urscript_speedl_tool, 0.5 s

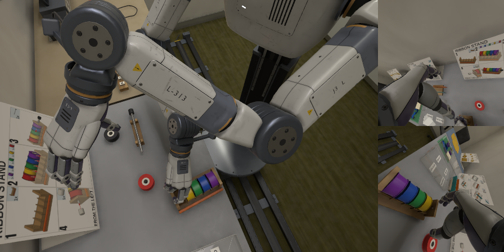R -72 716 172, -40 91 -10, 24 0 -97, 73, tips 15 3 125, 24 90 125, 7 90 125, -10 40 66, -22 39 59. L -197 377 158, 0 100 0, 65 0 76, 96, tips 15 12 123, 21 -106 124, 4 -106 125, -13 -107 122, -28 -104 102. Base. Camera 814, -3 88 47, 100 4 0

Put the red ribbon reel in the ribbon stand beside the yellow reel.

speedl(in_tool([-0.055, -0.032, 0.029, 0.06, 0.65, 0.31]), a=5) # right
rq_move(63) # right
set_thumb([0.000, 0.000, 0.000]) # right
set_index([0.000, 0.000, 0.000]) # right
set_middle([0.000, 0.000, 0.000]) # right
set_ring([0.000, 0.000, 0.000]) # right
set_little([0.000, 0.000, 0.000]) # right
speedl(in_tool([0.000, 0.000, 0.000, 0.00, 0.00, 0.00]), a=5) # left
rq_move(0) # left
set_thumb([0.000, 0.000, 0.000]) # left
set_index([0.000, 0.000, 0.000]) # left
set_middle([0.000, 0.000, 0.000]) # left
set_ring([0.000, 0.000, 0.000]) # left
set_little([0.000, 0.000, 0.000]) # left
set_base([0.000, 0.000, 0.000])
